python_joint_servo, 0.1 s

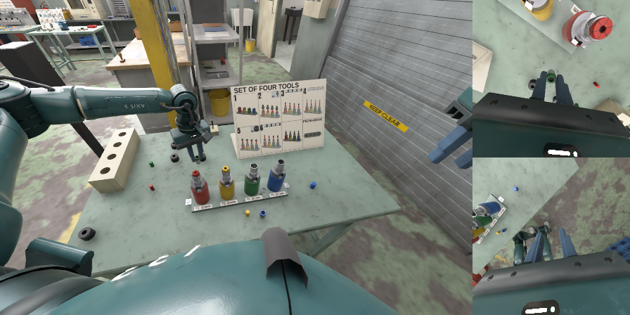R joints 110 67 -86 110 -75 108 -128, 393 -323 1104, 0 -1 -100, -12 -99 1, 31. L joints 93 48 -103 99 -89 79 93, 475 234 910, 0 0 -100, -68 73 0, 19. Torso joints 392. Base. Head 12 46. Camera 108 17 1321, 68 14 -72, 21 -98 0
right.servo_j([1.914, 1.178, -1.505, 1.912, -1.311, 1.889, -2.242])
right.gripper.move(0.031)
left.servo_j([1.626, 0.842, -1.799, 1.722, -1.560, 1.379, 1.622])
left.gripper.move(0.019)
torso.move(0.392)
base.move(0.000, 0.000, 0.000)
head.move(0.208, 0.801)

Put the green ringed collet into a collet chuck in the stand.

right.servo_j([1.913, 1.178, -1.505, 1.911, -1.311, 1.889, -2.243])
left.servo_j([1.626, 0.841, -1.800, 1.721, -1.560, 1.379, 1.622])
left.gripper.move(0.010)
base.move(0.000, 0.000, -0.004)
head.move(0.206, 0.800)
